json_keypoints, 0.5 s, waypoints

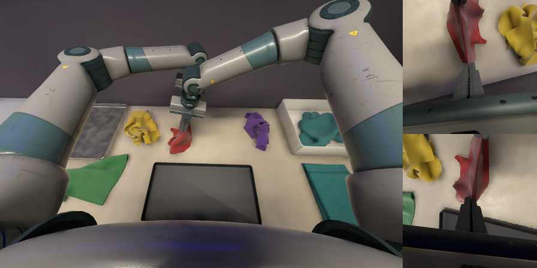R 514 95 153, 0 22 -97, 0 -97 -22, 2. L 653 94 154, -1 22 -98, 0 98 22, 2. Base. Camera 129 3 678, 56 2 -83, 3 -100 0
{"right": {"points": [513.8, 68.5, 269.9, 514.1, 106.0, 155.3, 514.0, 84.5, 150.4]}, "left": {"points": [654.5, 67.7, 271.4, 653.3, 104.4, 156.6, 653.3, 82.8, 151.8]}, "base": [0.0, 0.0, 0.000]}

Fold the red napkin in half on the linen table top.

{"right": {"points": [514.6, -9.6, 207.8, 514.4, 43.3, 99.6, 514.3, 24.7, 92.4]}, "left": {"points": [653.6, -11.7, 209.7, 653.2, 41.1, 101.5, 653.1, 22.5, 94.3]}, "base": [-0.1, 0.1, 0.000]}
